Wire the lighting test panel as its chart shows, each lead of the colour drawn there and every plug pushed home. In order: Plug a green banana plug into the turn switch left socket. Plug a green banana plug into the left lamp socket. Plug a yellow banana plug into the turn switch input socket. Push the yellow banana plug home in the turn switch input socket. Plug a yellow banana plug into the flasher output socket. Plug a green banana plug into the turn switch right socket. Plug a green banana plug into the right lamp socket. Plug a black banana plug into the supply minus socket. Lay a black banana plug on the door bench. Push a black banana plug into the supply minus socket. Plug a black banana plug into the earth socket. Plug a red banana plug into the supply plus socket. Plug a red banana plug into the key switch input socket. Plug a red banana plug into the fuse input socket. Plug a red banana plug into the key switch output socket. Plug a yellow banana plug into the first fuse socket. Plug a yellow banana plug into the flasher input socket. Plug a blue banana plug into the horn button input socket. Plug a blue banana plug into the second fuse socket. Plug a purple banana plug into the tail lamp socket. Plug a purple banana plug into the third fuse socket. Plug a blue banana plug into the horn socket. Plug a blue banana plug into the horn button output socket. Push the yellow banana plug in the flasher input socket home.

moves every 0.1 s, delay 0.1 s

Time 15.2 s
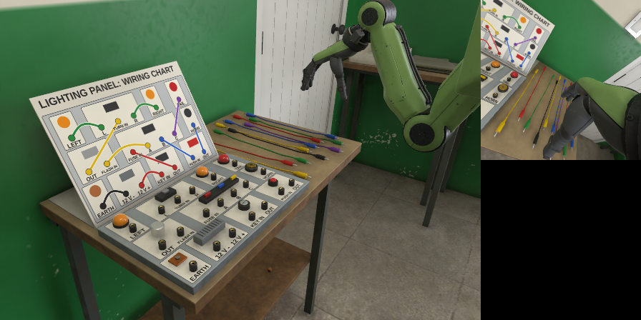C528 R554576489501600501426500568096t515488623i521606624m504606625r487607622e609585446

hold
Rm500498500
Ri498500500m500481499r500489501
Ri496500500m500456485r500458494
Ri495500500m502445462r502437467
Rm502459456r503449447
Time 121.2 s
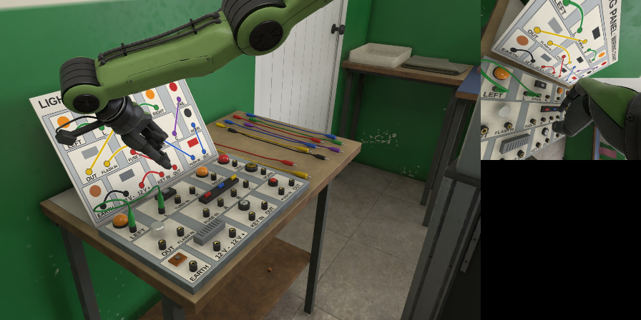C528 R463591413569572498480522595012t515528625i515566626m506544574r490540566e506520401

R537505496501507483500
R540507495502507483500
R542510494503505484500
R542513494504504486500
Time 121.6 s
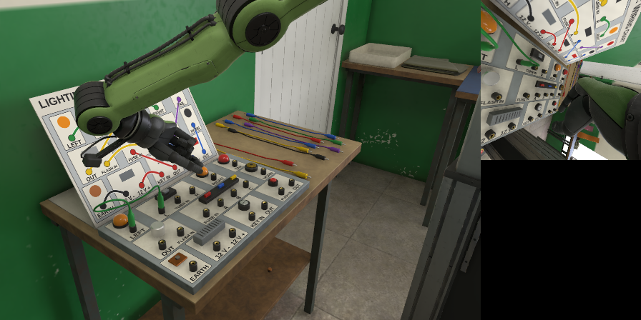C528 R481593412584553491496523597012t515528625i515566626m506544574r490540566e505518395

R539515494504502488500
R532515495504501492500
R524514496503500495500
R515510498502499498500
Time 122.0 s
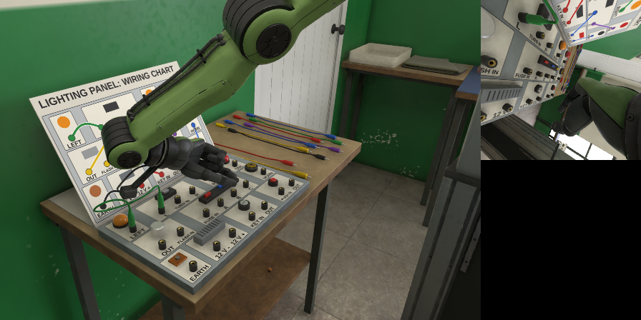C528 R497599409591540492501517598012t515528625i515566626m506544574r490540566e508521391

R508506499501499499500
R504503499
hold
hold
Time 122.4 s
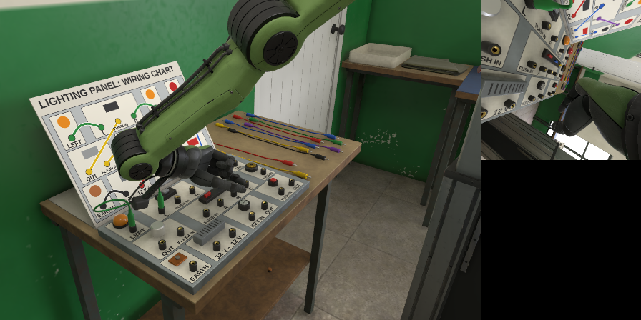C528 R500601409592539493501516599012t515528625i515566626m506544574r490540566e509523390

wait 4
R499500500
hold
hold
hold
B500500497
B500500488
B500500474
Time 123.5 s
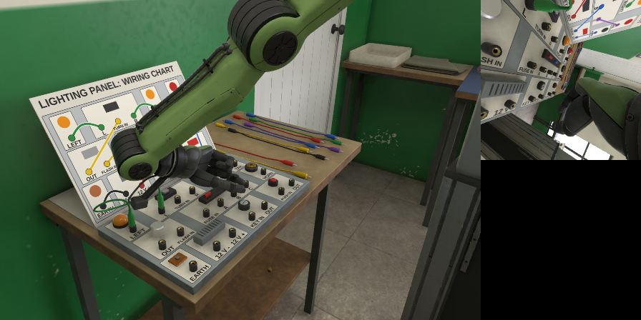C528 R500601409592539493501516599012t515528625i515566626m506544574r490540566e509523390

R501500502 B500500461
B500500449
B500500439
B500500432
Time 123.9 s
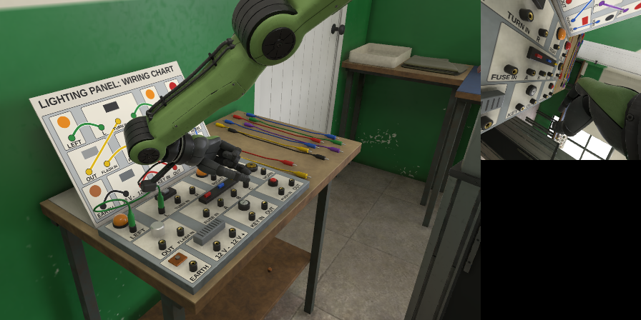C528 R503601422591539483511516598012t515528625i515566626m506544574r490540566e511523401

B500500427
B500500424
R501499501 B500500423
B500500426
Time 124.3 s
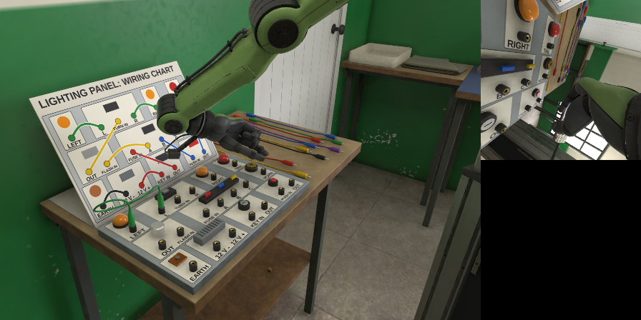C528 R515601445585539464532516593012t515528625i515566626m506544574r490540566e518523424

R500500500 B500500431
B500500438
B500500447
B500500459
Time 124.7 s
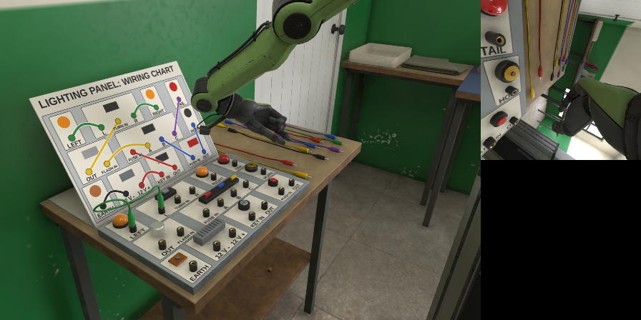C528 R530601466576539447551516585012t515528625i515566626m506544574r490540566e529523444

B500500471
R499500498 B500500484
hold
hold
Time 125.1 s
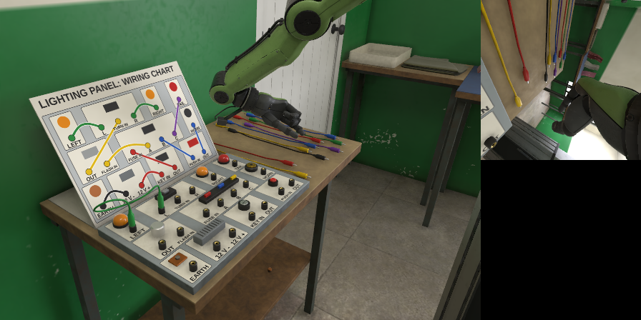C528 R539601473570539440558516580012t515528625i515566626m506544574r490540566e535523452

hold
hold
hold
R501502499501500500500
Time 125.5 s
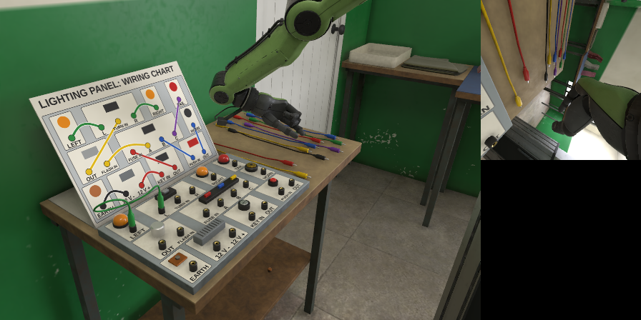C528 R538601473570539441558516580012t515528625i515566626m506544574r490540566e535523452

R501506498503500501500
R502512497505499502500
R503517497507499503500
R504518497509499503500
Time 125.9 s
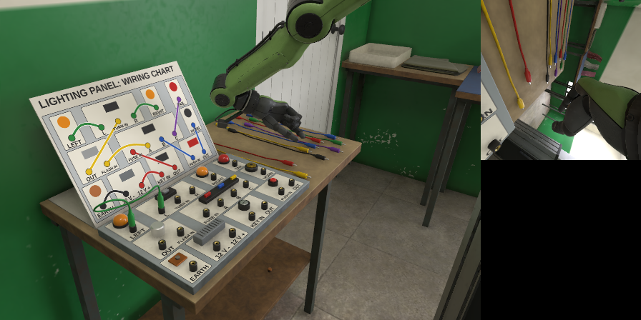C528 R539604472570542443558514581012t515528625i515566626m506544574r490540566e536525451

R503518496509499503500
R503518495508499504500
R502518496507499505500
R502518496507500505500
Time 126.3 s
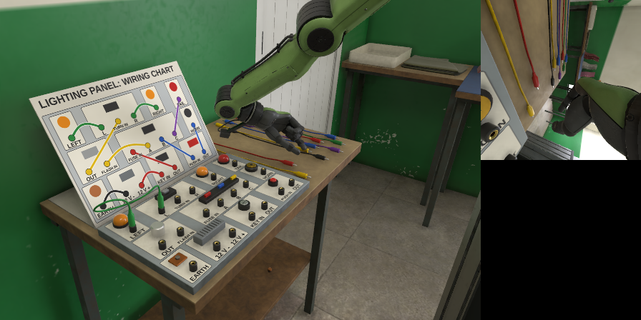C528 R540612471569552449556506583012t515528625i515566626m506544574r490540566e541531448

R503517495507500505500
R504517496507500505500
R504516497507500505500
R503516498506500506500
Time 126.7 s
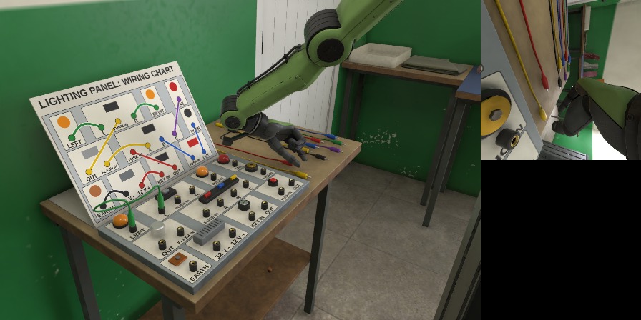C528 R541620470565562456555501583012t515528625i515566626m506544574r490540566e546536446

R502515498504500506500
R500511499503500505500
R500508500502500504500
R500506500502500503500
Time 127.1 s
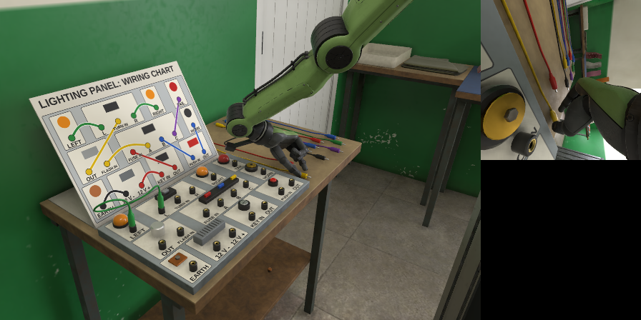C528 R542626470560569460555500583012t515528625i515566626m506544574r490540566e550539445

hold
R500501500
hold
hold
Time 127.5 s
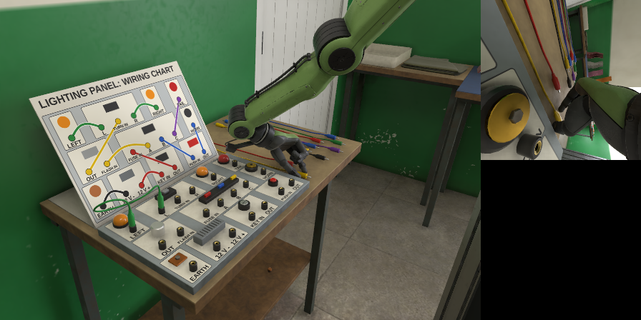C528 R542628470558572462555500583012t515528625i515566626m506544574r490540566e550539445

hold
R500500499t501505500i501494500
Rt501506500i501493500
Ri501493500
Rt500505500i501492500
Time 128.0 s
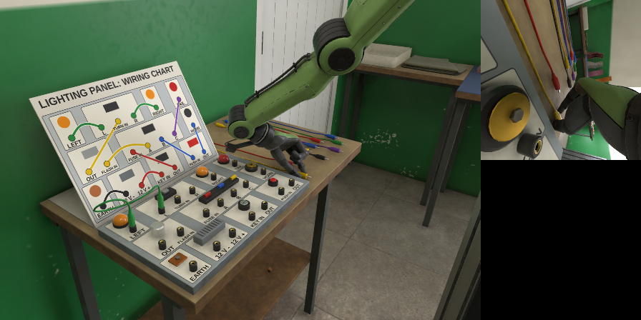C528 R541628470558572462555500583006t515532625i515561626m506544574r490540566e550539445

Rt500505500i501492500
Rt500505500i501491499
Rt501510496i502487495m500500499r500500499
Rt502521492i504478490m500500497r500500497
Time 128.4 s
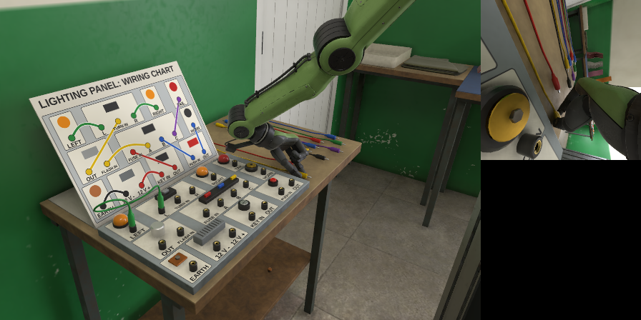C528 R541628470558572462555500583002t515534625i516558627m506544574r490540566e551540445

R500500500t504529486i506470484
R499498500500500500500t503528488m500500497r500500497
R498496501500501499500t504528488i504469485m500500497r500500497
R498493501500502497500t504525490i504473487m500500497
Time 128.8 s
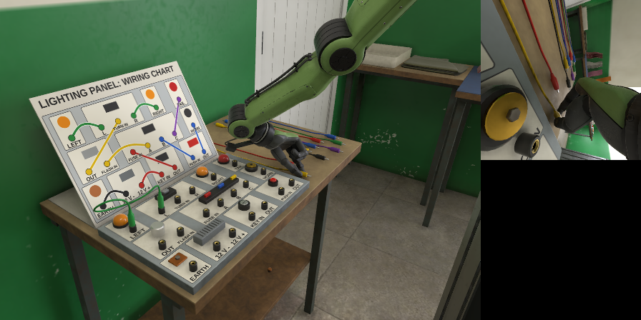C528 R541627470559571462555499583000t514536624i517556626m506544571r490540563e551540445

R499489502500502496500t504517494i503481493m500500497r500500497
R500488502500502496500t504514496i502485495m500500497r500501497
R501488502500502496500m500500497
R500488502500502496500i501484494m500500497r500501497
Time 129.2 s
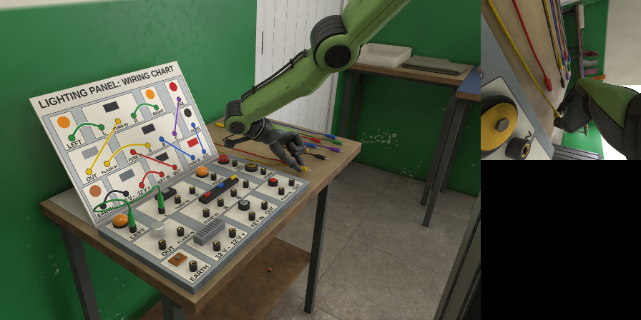C528 R541623470561568460558496581001t515535624i517557627m506544567r490541559e549538446

R499491502500502497500i502485494m500500497r500501498
R499495501
R500497500
Rm500501499r500501499
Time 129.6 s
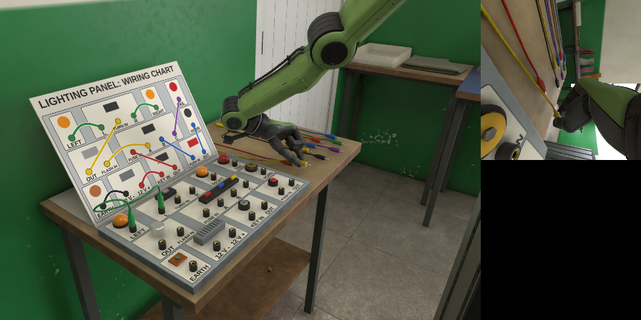C528 R541619471563566458560494580001t515534625i516556626m506544564r490542557e547537447

hold
hold
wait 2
R498499503499499501500
R495496508499497502500
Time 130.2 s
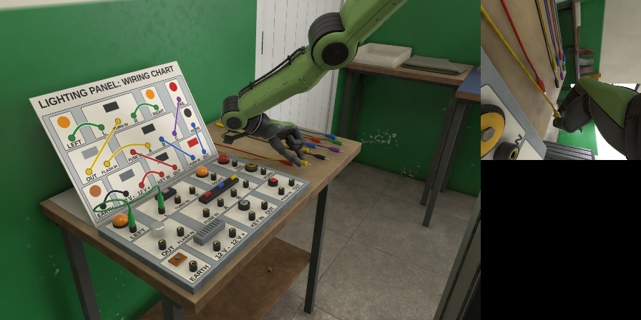C528 R541619471563566459559494580001t516534625i516556626m506545563r490543556e548537447

R489492515499493505500
R486489521498489508500
R485486523498486509500
R485483521499485509500
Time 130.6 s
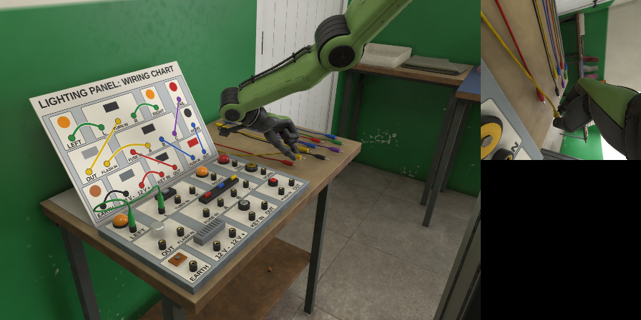C528 R537616477562569463551500586001t516534625i516556626m506545563r490543556e553539451

R486480520500485509500
R487478519501485509500t502515495
R488476517501484508500t503517494i503484494
R490475515501483507500t502515495i502486495
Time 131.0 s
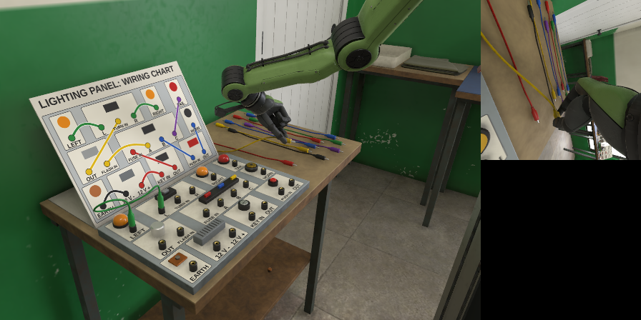C528 R530608487559578477530505595001t516534625i516556626m506545563r490543556e564540458

R492473514502483507500
R493471514503483506500
R494468513504483505500
R495467512505483504500
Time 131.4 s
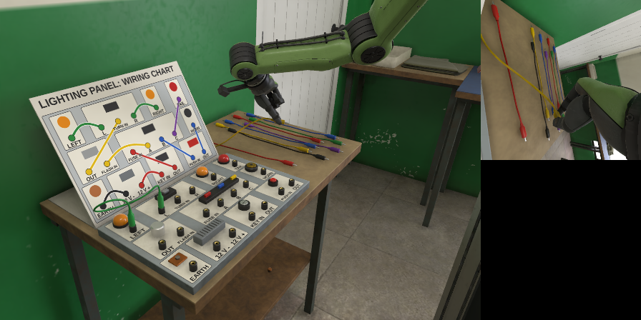C528 R526597494554584494505504600001t516535625i516557626m506545563r490543556e574539467

R497466510506483503500t502516494i503484494
R498465509506484502500t502515495i503485495
R498463509507484502500t502516494i503484494
R498463508508484501500t502515495i502485494
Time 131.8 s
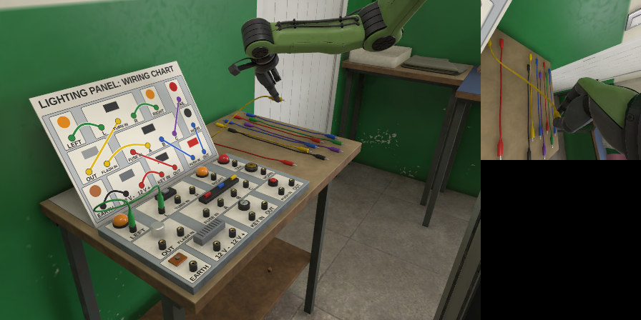C528 R523582499549586514479496598001t516535624i516557626m506545563r490543556e581533477

R498462507508484500500
R498462505509484500500
R497463504509485500500i503485495
R496466503509486499500
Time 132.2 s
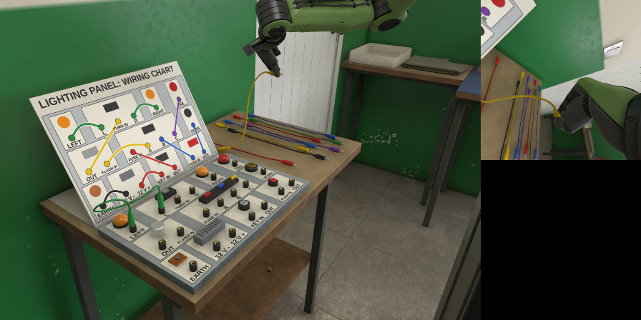C528 R522565502541584536456484589001t516535624i516557626m506545563r490543556e586522487

R497470502508488499500
R497474500507490499500
R497476499507490499500
R496477499507490499500
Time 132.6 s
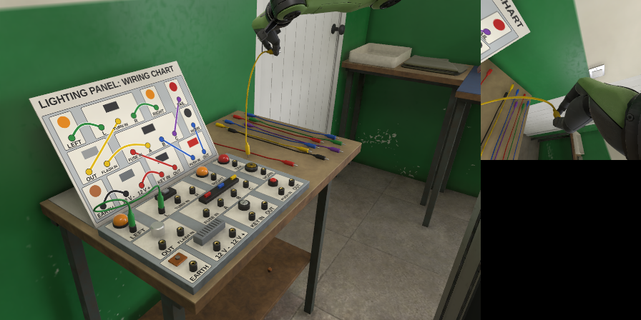C528 R520552504534578552441474576001t516535624i517557626m506545563r490543556e586511494

R494476497507490500500
R493475496507490500500
R492478495506490500500
R493482494505492500500
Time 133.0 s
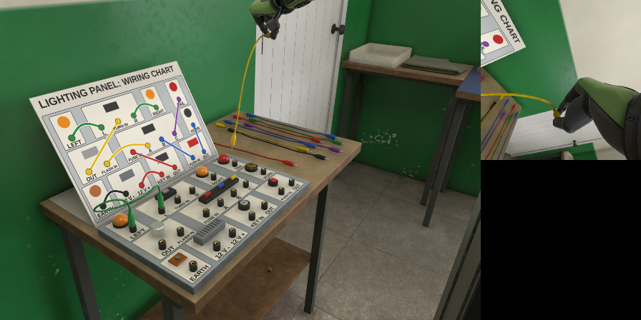C528 R517541503525572565430467563001t516535624i517557626m506545563r490543556e585500499

R495488495503494500500
R497493497502497500500
R499497499501499500500
hold
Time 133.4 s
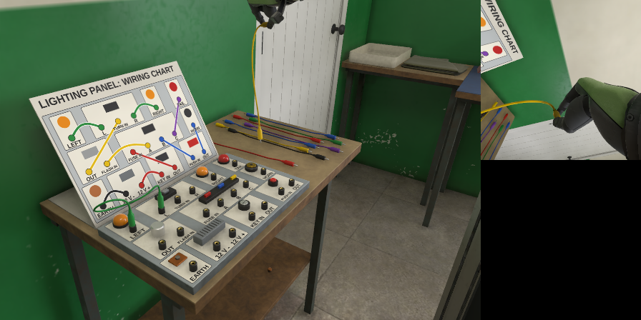C528 R515535501519568571424464555001t516535624i517557626m506545563r490543556e583494501

hold
hold
hold
hold
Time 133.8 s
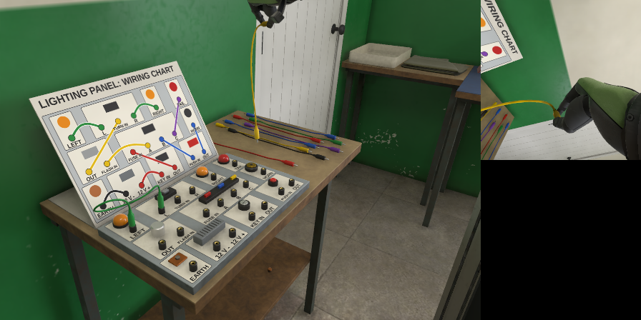C528 R515535501519568571424464554001t516535624i517557626m506545563r490543556e583493501

hold
hold
hold
hold
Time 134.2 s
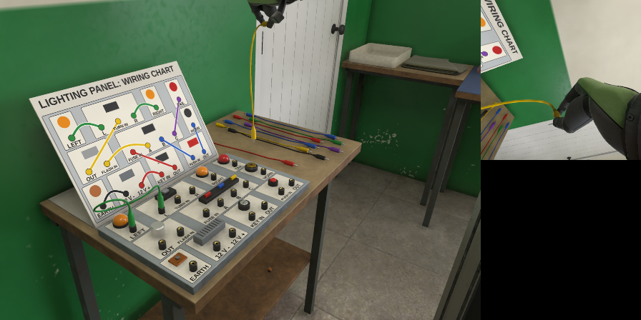C528 R515535501519568571424464554001t516535624i517557626m506545563r490543556e583494501

hold
hold
hold
hold
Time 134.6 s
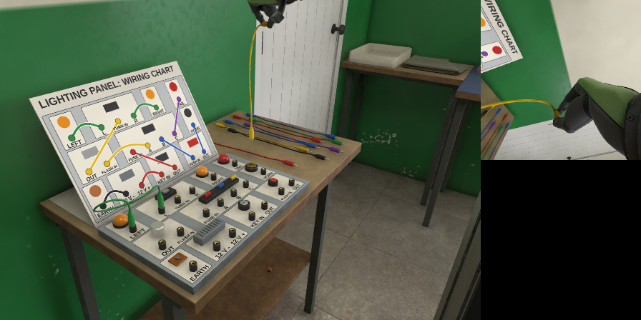C528 R515535501519568571424464554001t516535624i517557626m506545563r490543556e583494501

hold
Rt503514495
hold
hold
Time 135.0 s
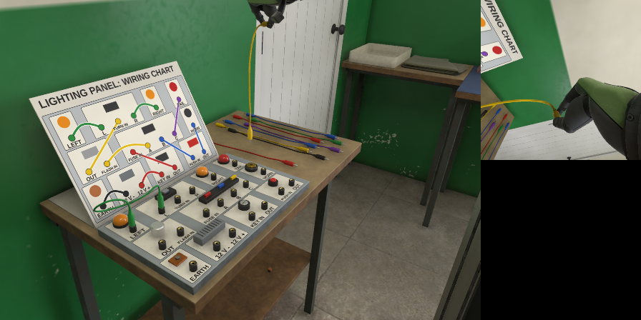C528 R515535501519568571424464554001t516535624i517557626m506545563r490543556e583494501

hold
hold
hold
hold
